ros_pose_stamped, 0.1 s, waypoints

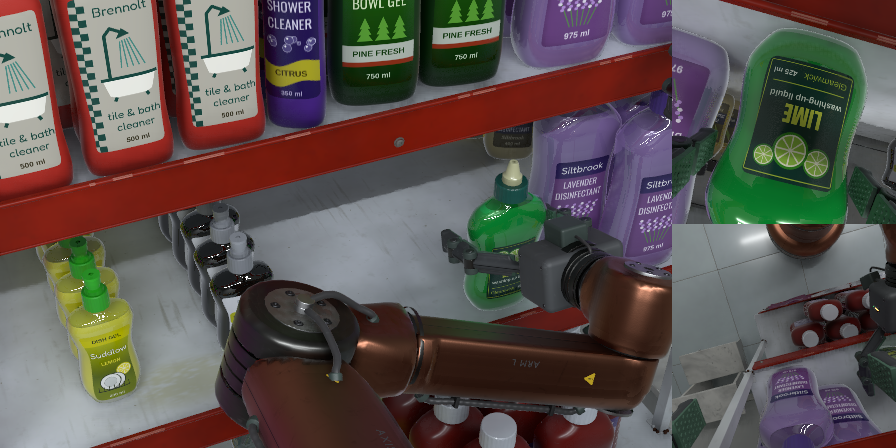R 535 -289 289, 0 0 -100, 0 100 0, 138. L 659 -100 98, 95 -1 -33, 1 100 0, 117. Camera -157 447 858, 73 -30 -61, -39 -92 -1
right_pose: {position: {x: 0.5347, y: -0.2885, z: 0.2891}, orientation: {x: 0.000, y: -1.000, z: 0.000, w: 0.000}}
right_gripper: {position: 0.1380}
left_pose: {position: {x: 0.6590, y: -0.1001, z: 0.0984}, orientation: {x: 0.005, y: 0.814, z: -0.001, w: 0.580}}
left_gripper: {position: 0.1172}

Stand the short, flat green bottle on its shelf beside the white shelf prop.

right_pose: {position: {x: 0.5344, y: -0.2885, z: 0.2892}, orientation: {x: 0.000, y: -1.000, z: 0.000, w: 0.000}}
left_pose: {position: {x: 0.6125, y: -0.0946, z: 0.0993}, orientation: {x: 0.005, y: 0.815, z: 0.000, w: 0.580}}
left_gripper: {position: 0.1177}
